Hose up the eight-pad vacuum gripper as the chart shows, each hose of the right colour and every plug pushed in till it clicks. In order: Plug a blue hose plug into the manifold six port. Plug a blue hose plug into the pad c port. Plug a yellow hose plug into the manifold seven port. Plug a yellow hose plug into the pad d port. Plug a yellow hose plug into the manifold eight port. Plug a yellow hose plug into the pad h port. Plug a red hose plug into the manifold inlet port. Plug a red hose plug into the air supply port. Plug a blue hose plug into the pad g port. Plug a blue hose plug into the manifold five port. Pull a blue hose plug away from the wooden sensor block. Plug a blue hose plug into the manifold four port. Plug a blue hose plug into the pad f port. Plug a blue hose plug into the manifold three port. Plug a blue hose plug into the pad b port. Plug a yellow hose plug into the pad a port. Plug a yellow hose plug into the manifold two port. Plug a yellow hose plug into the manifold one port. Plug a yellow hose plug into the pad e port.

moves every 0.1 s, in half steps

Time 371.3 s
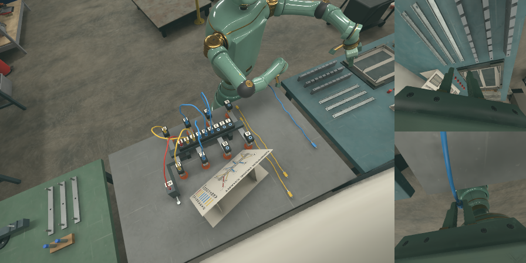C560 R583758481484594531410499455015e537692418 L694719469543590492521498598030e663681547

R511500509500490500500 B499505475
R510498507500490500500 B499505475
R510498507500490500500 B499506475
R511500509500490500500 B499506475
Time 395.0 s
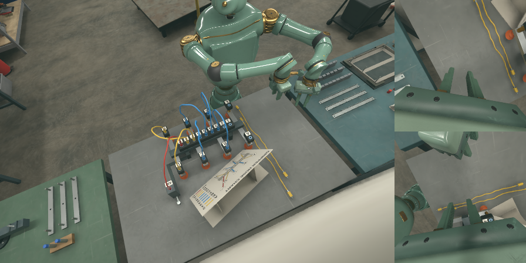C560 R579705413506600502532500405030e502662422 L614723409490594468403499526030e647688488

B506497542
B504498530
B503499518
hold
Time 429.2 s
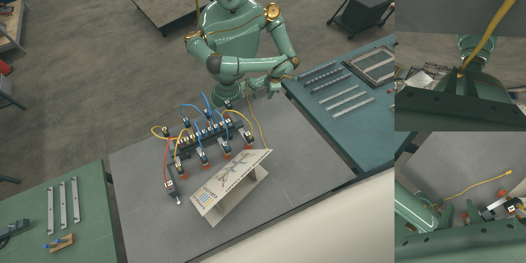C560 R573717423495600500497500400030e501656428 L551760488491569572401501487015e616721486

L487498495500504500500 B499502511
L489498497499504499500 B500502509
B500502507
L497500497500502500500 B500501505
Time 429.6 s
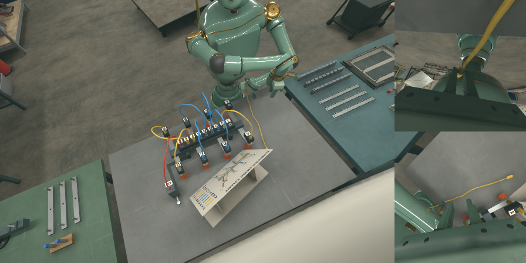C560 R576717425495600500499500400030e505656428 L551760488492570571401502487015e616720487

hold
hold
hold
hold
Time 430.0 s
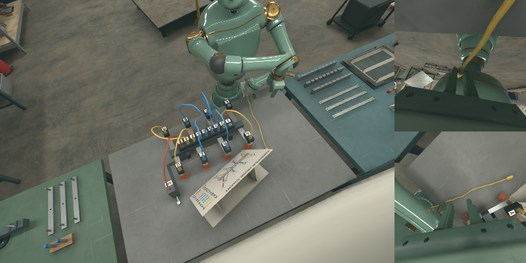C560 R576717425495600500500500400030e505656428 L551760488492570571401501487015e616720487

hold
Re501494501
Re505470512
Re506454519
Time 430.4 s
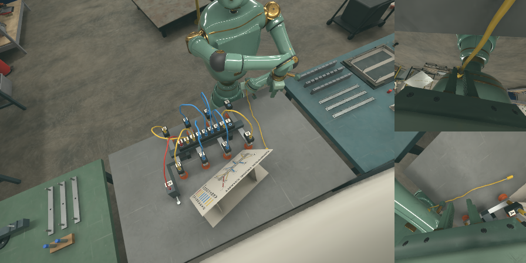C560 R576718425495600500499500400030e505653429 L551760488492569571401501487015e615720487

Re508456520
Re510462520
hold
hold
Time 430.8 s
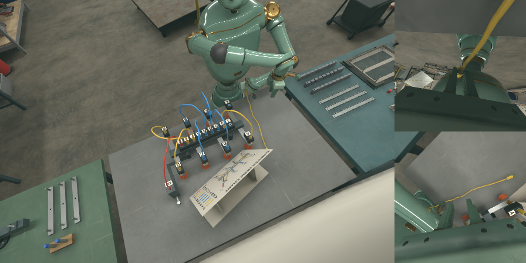C560 R576717425495600500500500400030e507645432 L552760488492570571401501487015e616720487

hold
R502518485500484503500
R504536469498470507500
R506544462500464508500e530544497
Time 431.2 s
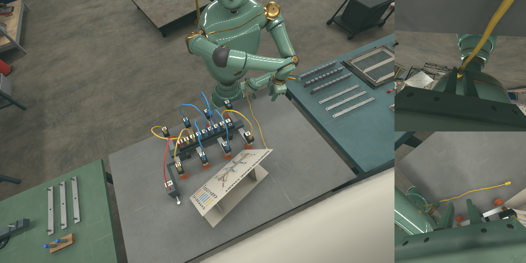C560 R577722421492600499514500401030e509650431 L552760488492570571401501487015e616720487

R507542461497464508500
R509542465497464508500
R507542466497464508500
R506540465495462507500
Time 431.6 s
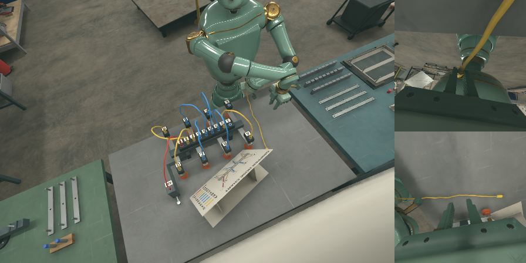C560 R578732413486599495540501408030e515660432 L552760488492570571401501487015e616720487

R506538462494462508500
R503538459494464508500
R502538460493464507500
R500536462491464508500
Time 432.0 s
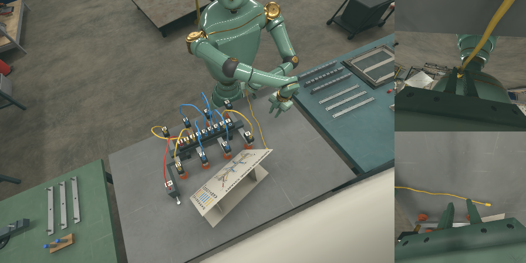C560 R578740404483598487564500423030e519669433 L552760488492570571401501487015e616720487

R500534465491464508500
R500530467490464507500
R499524469487464507500
R494518467485466508500e500504500
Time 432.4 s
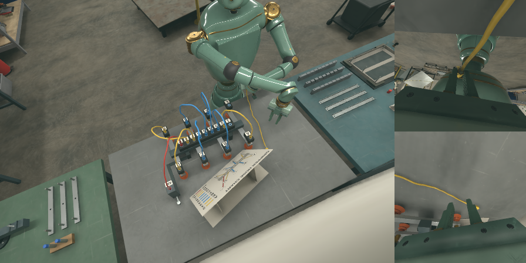C560 R578747397482595475582500443030e521675434 L552760488492569571401501487015e616720487

R490516468485466508500
R490512471485466508500
R488510473484468506500
R487504474481468506500
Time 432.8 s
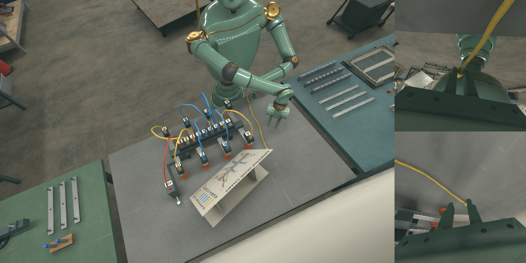C560 R575749390485590460593500465030e519675432 L552760488491569571401501487015e616720487

R484500477481468506500
R480494481480470505500
R478490482479470503500
R478492482479470503500
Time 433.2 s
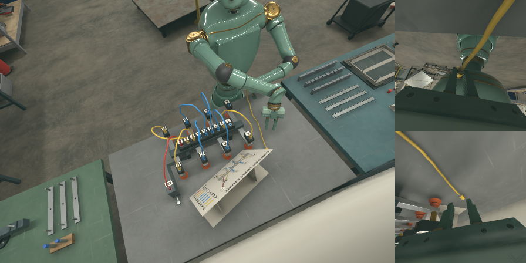C560 R571748385494582444599499488030e511671428 L552760488491569571401501487015e616720487

R478494479477470502500
R480496478479470500500
R483502478480472499500
R487516477483478499500e464526484
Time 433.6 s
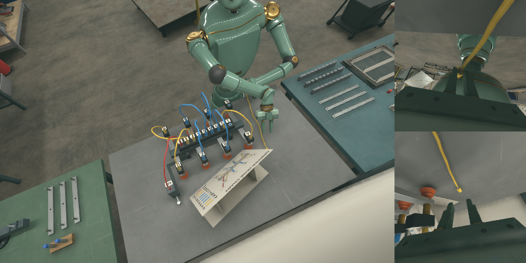C560 R567749380507573432600499509030e503669424 L551760488491570571401501487015e616720487

R493528477489484500500
R498530480
R501524486
R502514496
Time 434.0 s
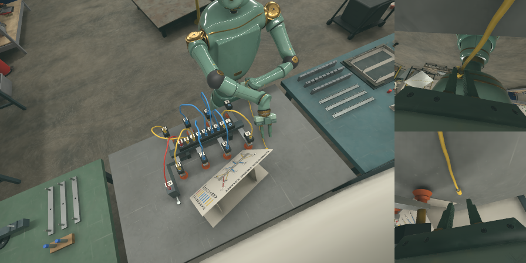C560 R567755376510570430599500514030e500676423 L552760488492569571401501487015e616720487

hold
hold
hold
R500522479499496499500
R501546456499494499500
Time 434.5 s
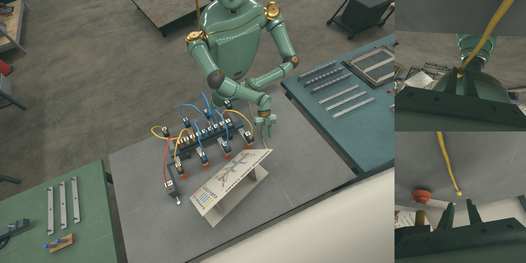C560 R567755375511570430599499515030e500678423 L552760488492570571401501487015e616720487

R502554446e505562509
R506550451500496500500e512564513
R504540466
R502526479
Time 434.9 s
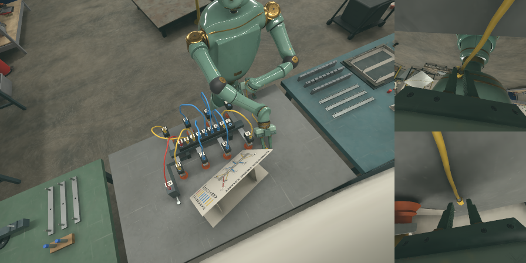C560 R568768364513570430598499518030e503690425 L552760488492570571401501487015e615720487

R502514487
R502508493
R500504497
hold
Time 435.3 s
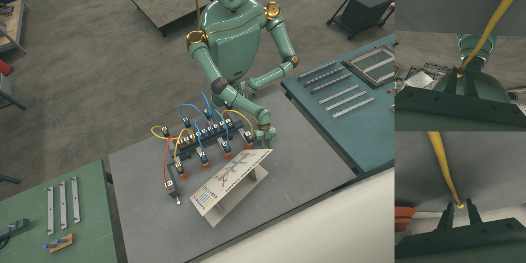C560 R568769362514570430598499518030e504692426 L551760488492570571401501487015e615720487

hold
R500504500500500500470
hold
hold
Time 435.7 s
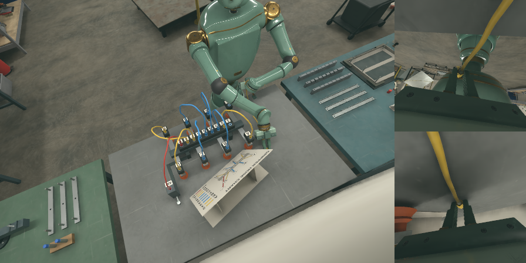C560 R568769362513570430598499518015e504692427 L551760488492570571401501487015e615720487

hold
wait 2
R501476510506510500500 L510486499491506502500
R505450523508520500500 L517472498483512505500
R508452536511528500500 L521464500481514503500e529460487
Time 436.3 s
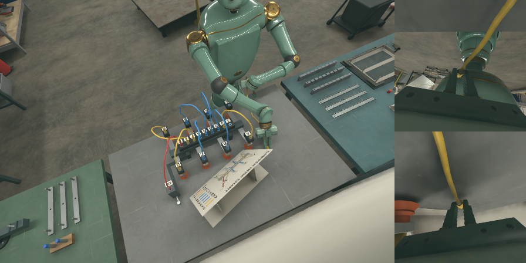C560 R568765364509572431599499511015e504689426 L553757488493574567400499491015e618718487

R512472546514534501500 L524464502482514501500
R513484547515536502500 L525466501482514498500
R515490549517536501500 L524466500482514501500
R515494549516536499500 L524466500482512501500
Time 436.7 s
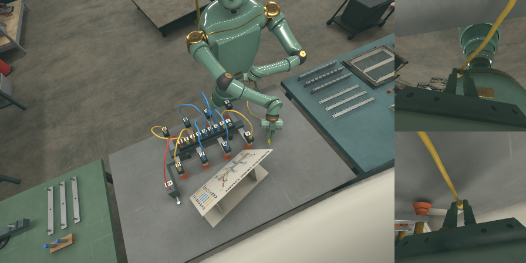C560 R571761374492579440599499486015e513688430 L559750488499583556400498502015e624709485

R512494546514536498500 L523464498482512501500
R511490544514536495500 L520466495482514501500
R511484542514534495500 L517468495482514501500e519456494
R508478539516534494500 L516468494483514502500
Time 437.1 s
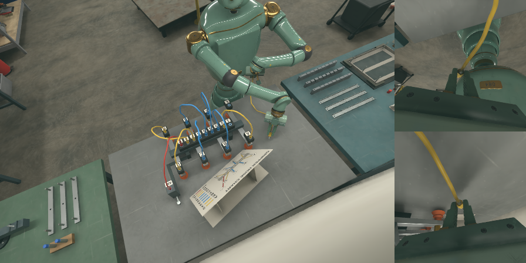C560 R574759384480586452592499460015e521688435 L563743487504590543401498512015e628701484

R503470538515534492500 L516468491483514502500
R498462537515534492500 L516470488481512503500
R494454535515534492500e496464493 L515470484481512503500
R487444533515534489500 L515470481481514503500
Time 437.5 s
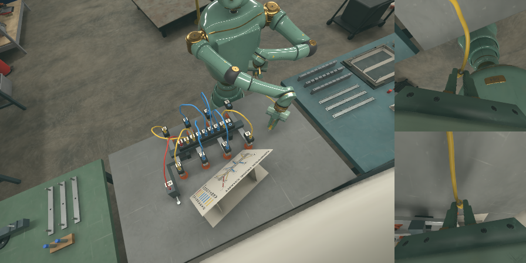C560 R574751392475591468578499438015e522683435 L567736484505595530402498522015e632695485

R482432530513534488500 L514470477481514503500
R476418527515534486500 L512470475483512505500e517468506
R472404523515534486500 L511470474481512506500
R470398517513532485500 L510472475481514506500
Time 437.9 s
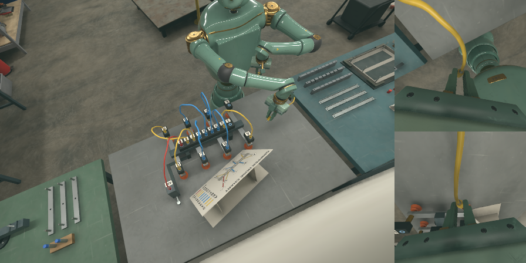C560 R570734398479596483560499420015e513671429 L570729479503599516405498532015e636689486

R467394514512530484500 L511474474481514506500
R464394514512530484500 L508474473481514506500
R464394514511530485500 L507474472481512506500
R463394513508528485500 L508474473483512508500
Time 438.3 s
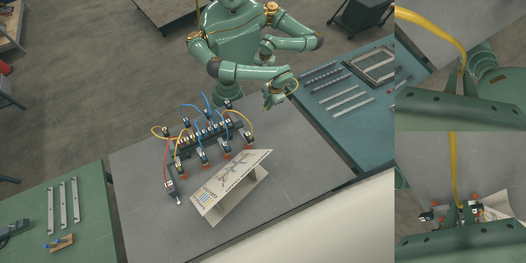C560 R563711401489599494540499409015e499657425 L572724472499600502409498541015e638688488

R463404510508526485500 L508476476484512506500
R474440507505516490500 L506486486490508504500
R490478504503506497500
L501498499
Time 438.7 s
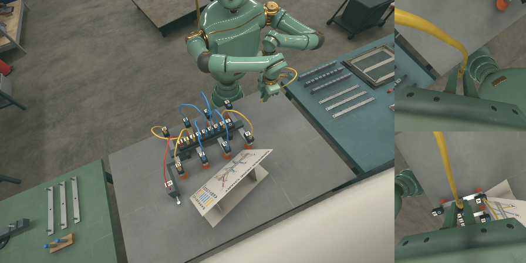C560 R558698403496600499529500404015e491649425 L573721469496600495412499547015e640689491

hold
hold
B500500499
L499500501 B497500490
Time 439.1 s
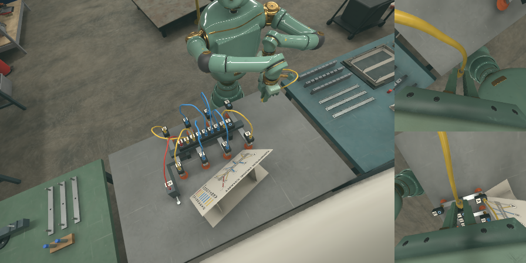C560 R559698403495600499529500404015e491649425 L573720469496600495412499547015e640689490

B492499474
R496498501 B487498457
B483498444
B481499437
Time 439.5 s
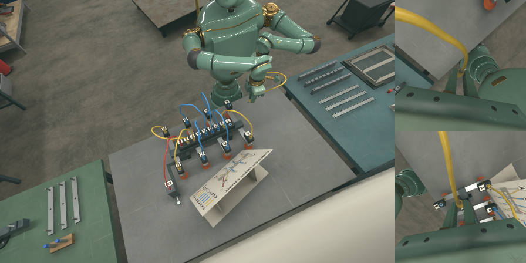C560 R540698404495600499517500401015e476649434 L562721468495600495418499557015e632689481

B481499434
B481499437
B483498444
B487498456
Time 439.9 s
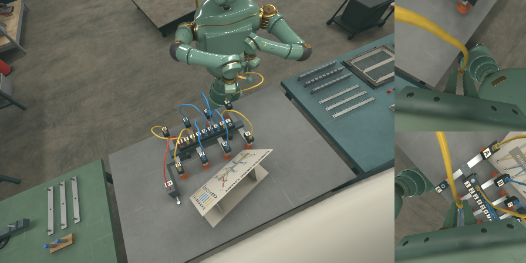C560 R515698409495600500500500400015e455649452 L548721469494600496428499570015e617689469

B492499473
hold
hold
hold
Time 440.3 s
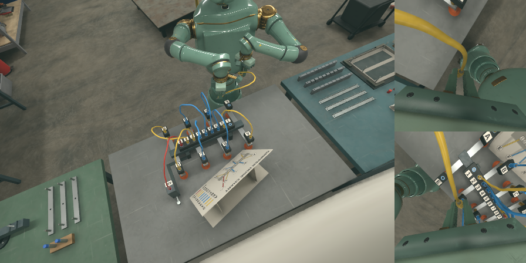C560 R505698413495600501494500400015e450649457 L542721470494600497433499575015e612689467

hold
hold
hold
R499506514498514491500 L490494471494506505500
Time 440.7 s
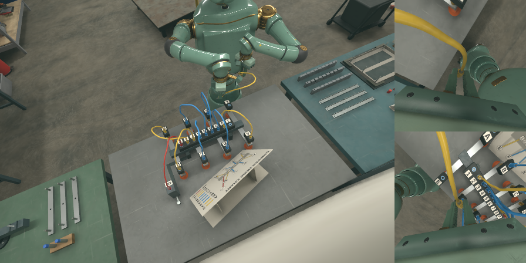C560 R505698413495600500494500400015e450649457 L542721470494600497433499574015e612689467

R497514530496526484500 L478488444490512512500
R494518535497530479500 L473486438488516514500e487540504
R496518534497532479500 L474486437488516514500e483546505
R499516534495532480500 L479490435489514515500
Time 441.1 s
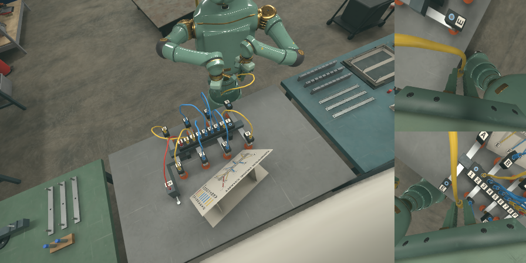C560 R505702419509600497472499404015e437651459 L537718457484598491442498581015e610696467

R499514534494532481500 L479492435488514516500
R497514532494532481500 L477492437488514516500
R497514530494532481500 L474490437489516515500
R499516525492530483500 L474492437489516515500e469536504
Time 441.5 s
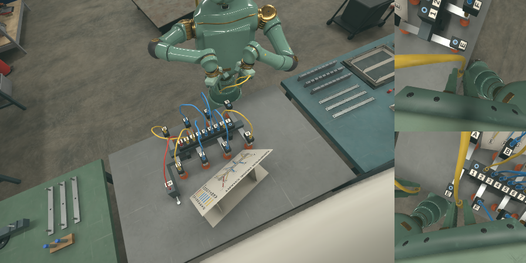C560 R505705425521597488449500414015e426653463 L532716443471595486452498587015e604706469

R503518524489530483500 L479492438489514518500
R506518522488532484500 L480494437489514518500
R509518516486532485500 L479496435489514518500
R512516510486532485500 L477498437491514517500e444538507
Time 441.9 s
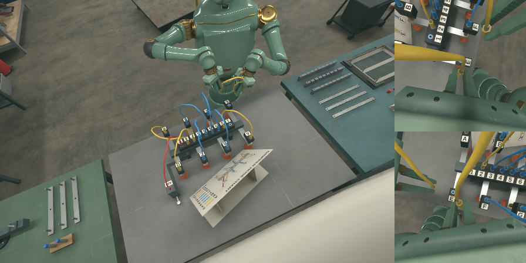C560 R506709429527592473430500428015e420654465 L528715429458589484462499592015e596713470

R515514508486532488500 L477498437492514518500e440530506
R518514505485530489500 L479498433492514518500e440520503
R521516502484530488500 L480500431492512518500
R523518498484532488500 L480502431492512518500
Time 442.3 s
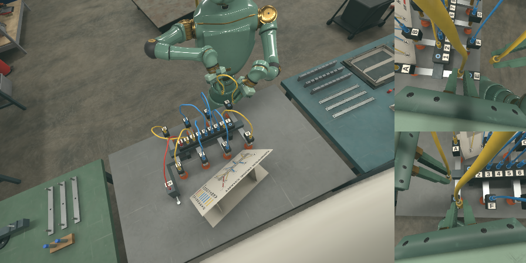C560 R510712429527586457415500447015e422654464 L523715414445582486473498596015e583717470

R526518495483532491500 L482504433492512518500
R527518494482532492500 L483506437494512517500
R526520495482534492500 L484510438495512518500
R524528497480534493500 L484522444495512518500
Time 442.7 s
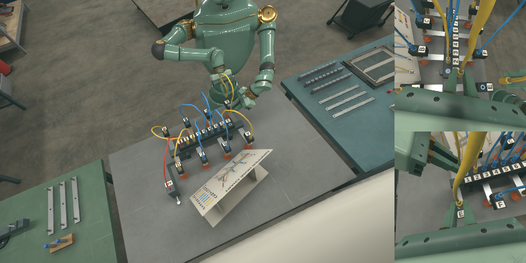C560 R515716428520578440405500469015e433654459 L519717400433574490483498599015e575712467

R524536497482530495500 L487534453494510514500
R520544498486522497500 L494538470497504508500
R511546500490514498500 L499534487
R504540502496508498500 L500528497
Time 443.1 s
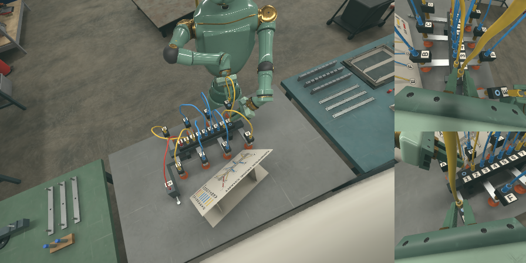C560 R519726427510570429401500486015e447658455 L518725393428569492488499599015e572710467

R501528501 L500520503
R500518500 L500510503
R500510500 L500506503
hold
